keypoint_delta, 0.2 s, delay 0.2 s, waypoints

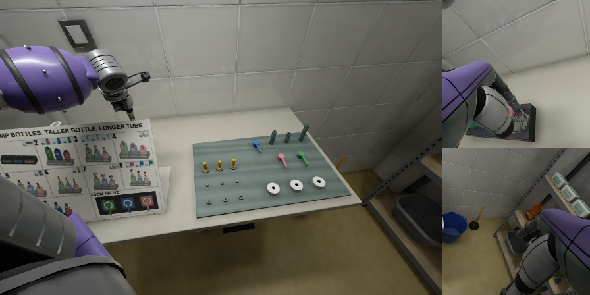R 542 147 -28, 0 100 0, 60 0 80, 96, tips 15 -12 123, 21 106 124, 4 106 125, -13 107 122. L -314 360 502, 1 100 0, 60 0 -80, 2, tips 15 -36 124, 15 -61 125, 7 -45 63, -10 -44 55. Base. Head 37 46. Camera 557, 0 71 70, 100 0 0

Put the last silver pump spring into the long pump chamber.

R500502501501499498500500499 L397492498501500505503500495t501493498i501506497r500501500 B501500500 E497499
